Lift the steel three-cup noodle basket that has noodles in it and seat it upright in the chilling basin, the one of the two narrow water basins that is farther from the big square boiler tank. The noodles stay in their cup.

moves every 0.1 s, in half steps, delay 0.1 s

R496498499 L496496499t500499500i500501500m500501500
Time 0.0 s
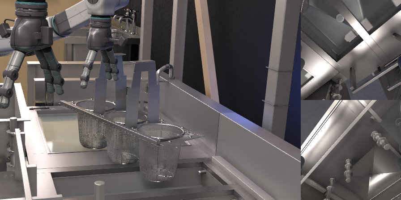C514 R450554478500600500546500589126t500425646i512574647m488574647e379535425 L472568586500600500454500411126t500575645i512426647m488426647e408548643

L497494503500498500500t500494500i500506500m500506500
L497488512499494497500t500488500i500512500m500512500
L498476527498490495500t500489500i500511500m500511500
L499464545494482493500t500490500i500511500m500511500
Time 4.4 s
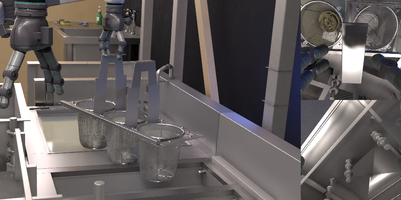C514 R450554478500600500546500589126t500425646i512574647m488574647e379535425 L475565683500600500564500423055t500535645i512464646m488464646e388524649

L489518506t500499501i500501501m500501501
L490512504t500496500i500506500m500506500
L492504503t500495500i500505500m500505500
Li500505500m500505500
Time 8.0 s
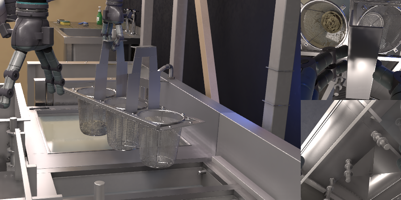C514 R451554478500600500546500589126t500425646i512574647m488574647e379535424 L474558686497600503564504423006t500514642i512491646m488491646e389520647

L496482483493498495500e505518504
L500482472494494493500e504518506
L502484462492492493500e499510504
L502484451491488494500e498506499
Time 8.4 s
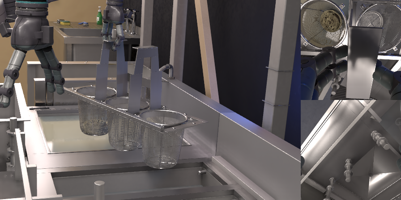C514 R450554478500600500546500589126t500425646i512574647m488574647e378535424 L474557682497600503566504425006t500514642i512491646m488491646e389521648

L504480441494486493500e496502500
L505484429492482493500e495504502
L507486419489476491500e496504500
L509482409489472491500e501502498
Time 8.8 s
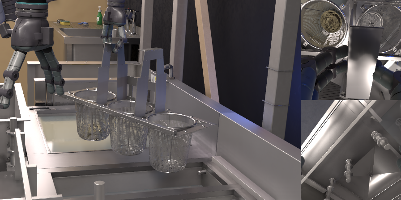C514 R450554478500600500546500589126t500425646i512574647m488574647e378535424 L477558666498600502577503436006t500514642i512491646m488491646e386520648

L512480401492470493500e508502497
L514478396493468491500e514502497
L512478395493466491500e517502496
L512480395495466491500e522502494
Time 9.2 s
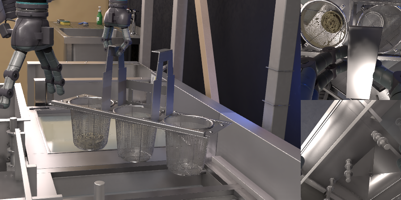C514 R451554478500600500546500589126t500425646i512574647m488574647e379536424 L480557648498600501588503453005t500514642i512491646m488491646e387519647

L513480398495466491500
L515482398495466491500
L519480400495466491500
L521480399496466490500
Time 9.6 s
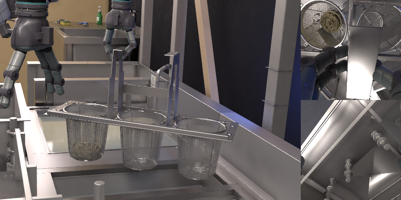C514 R450554478500600500546500589126t500425646i512574647m488574647e379536425 L483557626497600501597503476006t500514642i512491646m488491646e392517644

L523482401496466490500
L523482399496468490500
L527482396496468488500
L529478395498470488500
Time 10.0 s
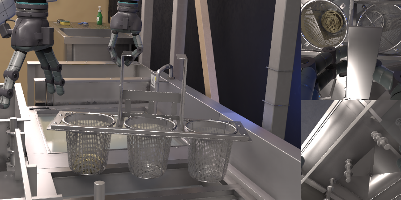C514 R451554478500600500546500589126t500425646i512574647m488574647e379536425 L489558604496600499600504501005t500513642i512491646m488491646e401512637

L531476396498470488500
L530478398498472488500
L529482402500476489500
L531486401500480489500
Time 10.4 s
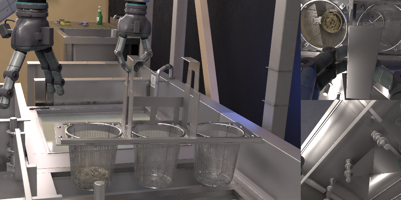C514 R451554478500600500546500589126t500425646i512574647m488574647e379536425 L496558582496600498597504523005t500513642i512491646m488491646e410504625

L531492401501486487500
L528506404
L521522411
L515542437
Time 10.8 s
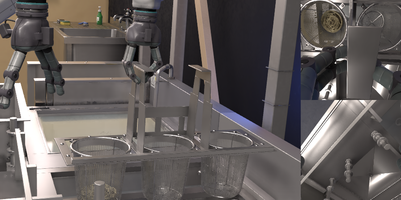C514 R451554478500600500546500589126t500425646i512574647m488574647e379535425 L503564558496600498595504531005t500513642i512491646m488492646e421500606

L509550467
L503548488
L499540497
L497526501
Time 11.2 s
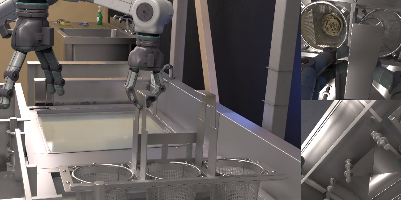C514 R451554478500600500546500589126t500425646i512574647m488574647e379535425 L504577553497600497595504531005t500513642i512492646m488491646e425503604

L497516501
L497504501
L497496501
L496488499
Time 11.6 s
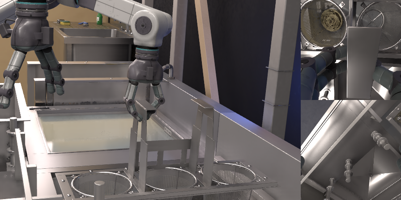C514 R451554478500600500546500589126t500425646i512574647m488574647e379535425 L504584553497600498595504531005t500513642i512491646m488492646e426505604

hold
hold
hold
hold
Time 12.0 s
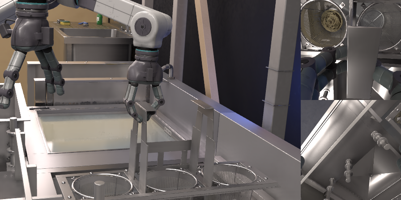C514 R451554478500600500546500589126t500425646i512574647m488574647e379535425 L504584553497600497595503531005t500513642i512491646m488491646e426505604

L497480501504500489500
L497478503
L497478501504500489500
hold
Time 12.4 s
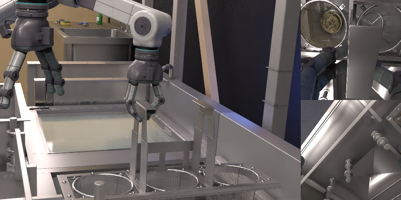C514 R451554478500600500546500589126t500425646i512574647m488574647e379535425 L504584553498600498595502531005t500513642i512491646m488491646e426505604

L496482499504500489500
hold
L496484499
L494494498504500491500
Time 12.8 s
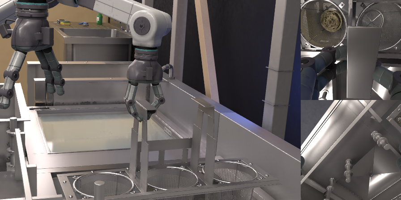C514 R451554478500600500546500589126t500425646i512574647m488574647e379535425 L504584553499600499595501531005t500513642i512491646m488491646e426504604

L493506495
L490524494504502489500
L488538493
L490548494504502491500
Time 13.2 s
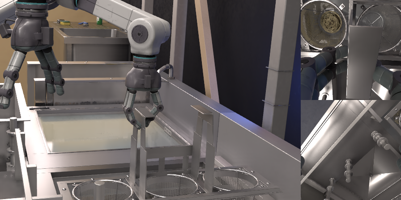C514 R451554478500600500546500589126t500425646i512574647m488574647e379535425 L503592552500600500595501530005t500513642i512491646m488491646e427506604

L491554494
L495548496e525532491
L496536499e522528494
L497522501e517516490
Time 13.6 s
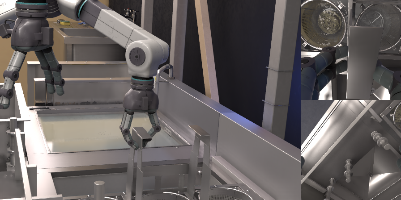C514 R451555478500600500546500589126t500425646i512574647m488574647e379536425 L503604552498600500596502529005t500513642i512491646m488491646e430511603

L496506499e512504487
L495500502501500487500e510506491
L498498506498500488500e508508497
L497496507e509506495
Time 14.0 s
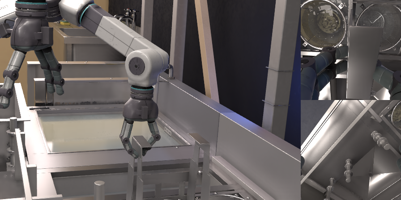C514 R450554478500600500546500589126t500425646i512574647m488574647e379536425 L503609552499600498596502529005t500513642i512491646m488491646e431514604

Le506500490
hold
hold
L498496499501500498500t500484493i500517492m500517492
